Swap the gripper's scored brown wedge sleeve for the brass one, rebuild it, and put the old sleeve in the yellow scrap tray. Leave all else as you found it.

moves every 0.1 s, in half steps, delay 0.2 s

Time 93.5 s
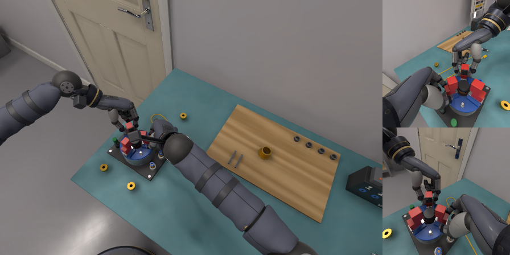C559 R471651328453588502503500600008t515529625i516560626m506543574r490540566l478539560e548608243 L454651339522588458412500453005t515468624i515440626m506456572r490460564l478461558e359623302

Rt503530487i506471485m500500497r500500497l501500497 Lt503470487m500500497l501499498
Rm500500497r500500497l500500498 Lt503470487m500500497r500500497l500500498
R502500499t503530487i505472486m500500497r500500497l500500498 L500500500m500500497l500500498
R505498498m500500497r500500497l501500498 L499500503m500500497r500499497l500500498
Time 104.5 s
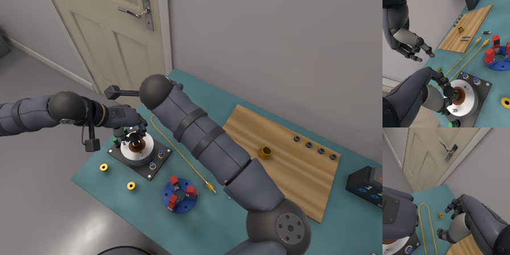C559 R483628343500600500503500600028t515517624i515577625m506543575r490540566l479539559e536590259 L459644328500600500412500453022t515472624i523433626m506436624r490457556l478458551e359609305

hold
L501502478500492500500t503477492i498515495m499507497r499499500
R497502497 L505504452500482500500t502480494i498514496m500506498
R478508485 L507512427500474500500t502482494i499513496m500505498
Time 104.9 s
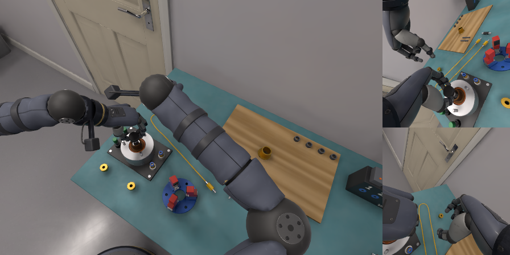C559 R483628343500600500503500600028t515517624i515577625m506543575r490540566l479539559e536590259 L459644327500600500413500451022t515472624i523433626m506436624r490457556l478458551e359609305

R454518470 L510522408500468500500t502481494i499514496m500506498e518508501
R428530455 L511530401500464500500t502480494i498514496
R412540444 L511536401500464500500t503479493i497515495m500507497
R415550445e475514522 L510536402500466500500
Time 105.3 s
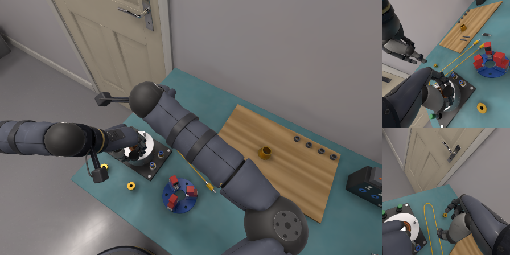C559 R474632338500600500503500600028t515517624i515577625m506543575r490540566l479539559e535591260 L461648308500600500426500433023t515472624i525433626m506435625r490457556l478458551e363611305

R431558456 L510530408500468500500
R460562474 L509522426501474502500t503480494i498514496m500506498
R487562490 L506514449499482503500
R500554500 L504508474498490501500
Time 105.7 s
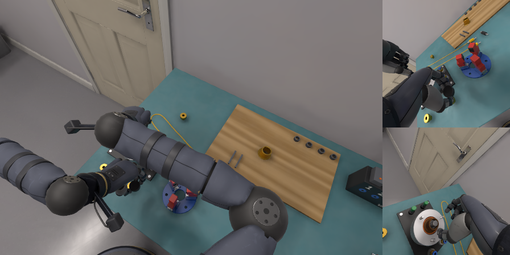C559 R459644329500600501503499600028t515517624i515577625m506543575r490540566l479539559e530596264 L463655289501600501443501418023t515472624i524433626m506435624r490457556l478458551e376618304

R501542502 Lt502487496i498510497m500503499
R500524500
hold
hold
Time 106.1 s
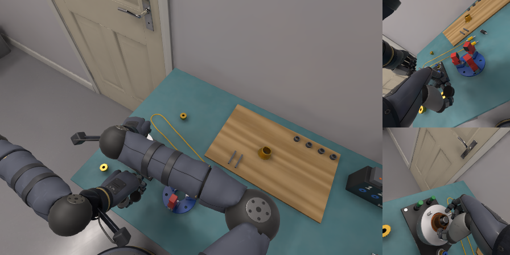C559 R459653329500600500503500600028t515517624i515577625m506543575r490540566l479539559e530601264 L463656286500600500447500415023t515473624i524433626m506435625r490457556l478458551e379619303

hold
hold
Rt500504500i500496500
Rt500512500i500489500
Ri500489500
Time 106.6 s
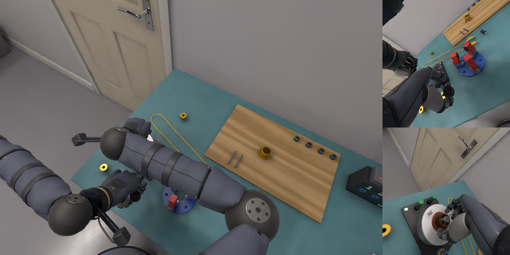C559 R459653328500600500503500600028t515517624i515577625m506543575r490540566l479539559e530601264 L463656286500600500447500415024t515473624i524433626m506435625r490457556l478458551e379619303

Rt500503500i500497500m500500499
Rt501508498i501493498m500500497r500500498l500501498
Rt501516495i502485495r500500497l501500497
R500498500t501517495i502485495m500500497r500500497l501501497
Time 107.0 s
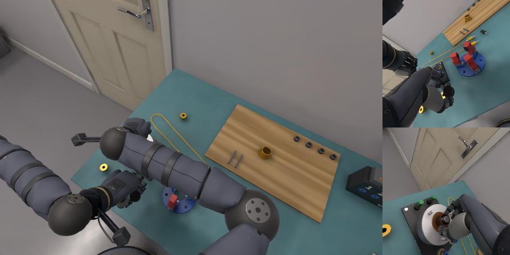C559 R459653328500600500503500600018t515524624i515570626m506543574r490540566l479539559e530601264 L463656286500600500447500415024t515473624i524433626m506435625r490457556l478458551e379619303

R500484500t501520495i502482495m500500497r500500497l501501497e500484500
R498470501m500500497r500500497
R498462501m500500497r500500497l500500498
R502458499t502520495m500500497r500500497l500500498
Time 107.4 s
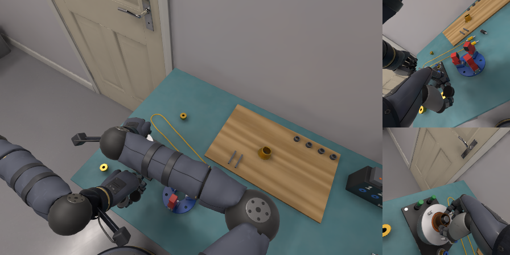C559 R460651328500600500503500600016t515525624i516568625m507543570r490540562l479540555e530599264 L463655286500600500447500415024t515473624i524433626m506435625r490457556l478458551e379618303

R511446495500498500500
R527440488500494500500m500500497r500501498l500501498
R561466469500486500500
R592498456500478500500
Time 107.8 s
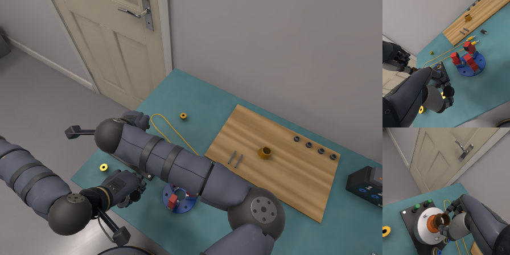C559 R461641328500600500502500600015t515526624i515568625m507543566r490540558l479540553e533594262 L463656286500600500447500415024t515473624i524433626m506435625r490457556l478458551e379618303

R608518448498474501500m500501498r499501499l500501499e591510399
R611520449498474501500e583508390
R607520449500474500500e570506386
R604518448500472500500m500501499r500501499
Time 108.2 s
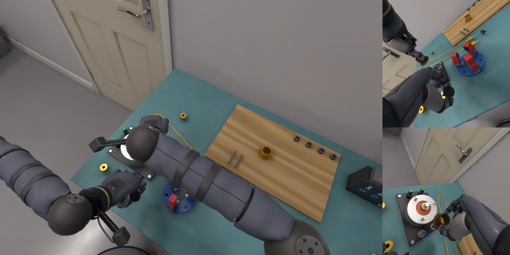C559 R481641318500600500486500599016t515526624i515568625m507544563r490542557l478542551e551596241 L463656286500600500447500415024t515473624i524433626m506435625r490457556l478458551e379619303

R607518449500472500500
R608520448500474500500 Lt502486497m500502500
R608520448497474499500
R608520448497474499500
